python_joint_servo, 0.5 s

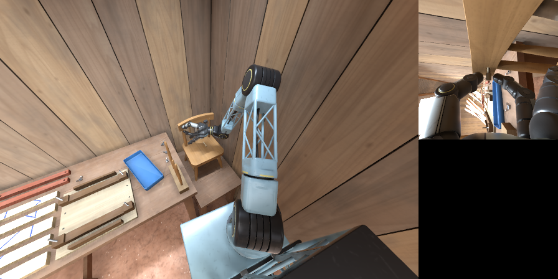R joints 30 54 16 111 96 70 10, 769 61 468, 52 85 -9, 2 -12 -99, 20, tips 0 -23 175, 30 122 159, 0 21 178, -30 123 158. Torso joints 530. Camera 14 174 1161, 63 -25 -73, -37 -93 0
arm.servo_j([0.529, 0.935, 0.281, 1.946, 1.671, 1.219, 0.172])
arm.gripper.move(0.020)
arm.move_thumb(0.000, -0.023, 0.175)
arm.move_index(0.030, 0.122, 0.159)
arm.move_middle(0.000, 0.021, 0.178)
arm.move_ring(-0.030, 0.123, 0.158)
torso.move(0.530)

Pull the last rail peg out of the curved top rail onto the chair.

arm.gripper.move(0.016)
arm.move_thumb(0.000, -0.022, 0.175)
arm.move_index(0.030, 0.125, 0.157)
arm.move_middle(0.000, 0.017, 0.177)
arm.move_ring(-0.030, 0.124, 0.157)
